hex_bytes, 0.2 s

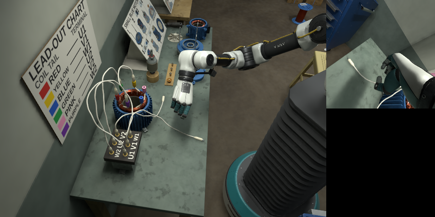R 72 795 634, -21 96 -20, -4 -21 -98, 13, tips 17 27 107, 17 67 108, 6 43 74, -10 40 66, -21 39 59. Base. Camera 911, 0 77 64, 100 0 0

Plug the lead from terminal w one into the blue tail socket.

90E86488F86E95E8C7DDC800800800800800800800800800800800800800800800800800800
